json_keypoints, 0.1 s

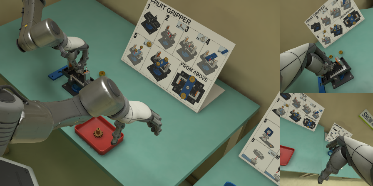R 471 -458 256, 0 0 -100, 100 0 0, 104, tips 9 -10 133, 25 112 135, 7 113 135, -11 113 131. L 484 3 125, 4 2 -100, -95 -32 -5, 1, tips 17 -42 133, 26 -58 135, 6 -62 135, -11 -47 60. Base. Camera 92 -1075 1132, 38 60 -70, 89 -45 9
{"right": {"points": [471.3, -458.0, 375.9, 409.0, -457.7, 256.1, 532.7, -457.7, 255.6], "thumb": [8.8, -9.9, 133.1], "index": [24.9, 112.3, 134.9], "middle": [6.5, 112.7, 135.3], "ring": [-11.4, 113.1, 131.3]}, "left": {"points": [478.8, 0.6, 245.4, 473.9, -0.7, 125.0, 494.0, 6.1, 126.0], "thumb": [17.2, -42.3, 133.5], "index": [26.1, -57.6, 135.3], "middle": [6.0, -61.8, 135.0], "ring": [-10.7, -46.9, 60.3]}, "base": [0.0, 0.0, 0.000]}

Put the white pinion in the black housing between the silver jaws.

{"right": {"points": [471.6, -457.0, 376.5, 409.3, -456.6, 256.7, 533.0, -456.6, 256.2]}, "left": {"points": [477.2, 0.9, 234.3, 473.5, 0.1, 114.0, 492.4, 6.4, 115.0], "thumb": [17.1, -54.9, 128.8], "index": [24.3, -51.5, 133.0], "middle": [5.9, -54.7, 131.5], "ring": [-10.7, -46.3, 60.4]}}
